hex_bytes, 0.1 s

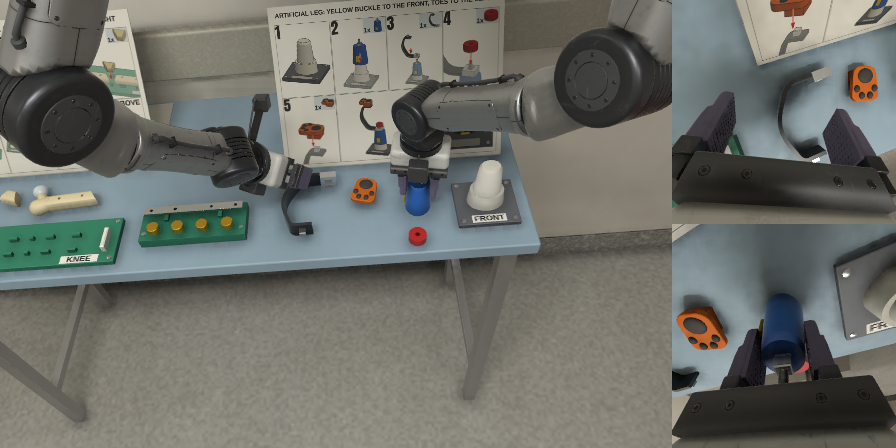R 83 782 677, -1 100 0, 98 1 -19, 41. L -163 742 695, 27 79 55, 90 0 -44, 94. Camera 1637, -7 79 61, 100 8 0

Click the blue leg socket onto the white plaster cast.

800800800800800800AD4800800800800800800000
